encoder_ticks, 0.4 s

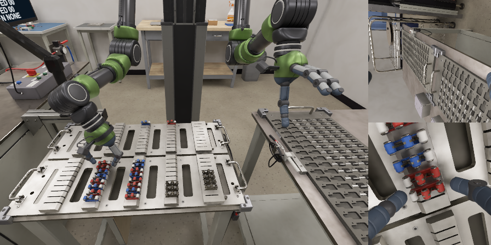R joints 15 17 75 32 -91 89, 574 -308 45, 0 -14 -99, -23 -96 14, 70, tips 0 -34 146, 12 31 147, -12 74 147. L joints 0 14 113 0 -106 0, 671 221 303, 88 0 -47, -47 0 -88, 126, tips 0 75 145, 12 -74 147, -12 -74 147. Torso joints 694. Base. Camera 987 -71 512, -79 6 -61, 6 100 2
2214,2245,2906,2413,1008,3064,70,0,-34,146,12,31,147,-12,74,147,2049,2211,3339,2050,847,2050,126,0,75,145,12,-74,147,-12,-74,147,694,0,0,2048

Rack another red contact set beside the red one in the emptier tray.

2213,2244,2906,2413,1009,3064,61,0,-27,146,12,28,148,-12,74,147,2048,2211,3339,2050,847,2050,126,0,75,145,12,-74,147,-12,-74,147,694,0,0,2048
